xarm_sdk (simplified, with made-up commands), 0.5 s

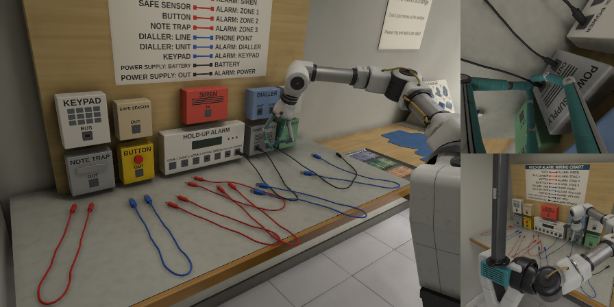R 718 -198 53, 33 -4 -94, 94 -13 33, 23, tips 0 -19 167, 8 -15 193, -6 -17 192. Base. Camera -26 717 495, 67 -63 -39, -67 -74 5
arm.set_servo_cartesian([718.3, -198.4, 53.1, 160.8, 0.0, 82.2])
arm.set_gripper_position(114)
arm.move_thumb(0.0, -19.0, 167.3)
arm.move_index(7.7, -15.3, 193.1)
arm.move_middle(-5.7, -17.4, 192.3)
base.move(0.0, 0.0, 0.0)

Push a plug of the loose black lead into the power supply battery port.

arm.set_servo_cartesian([729.3, -201.0, 50.5, 159.9, 0.0, 82.0])
arm.set_gripper_position(41)
arm.move_thumb(0.0, -18.6, 167.5)
arm.move_index(-5.2, 1.5, 193.6)
arm.move_middle(5.6, 0.6, 193.5)
base.move(-0.1, 0.0, 0.0)
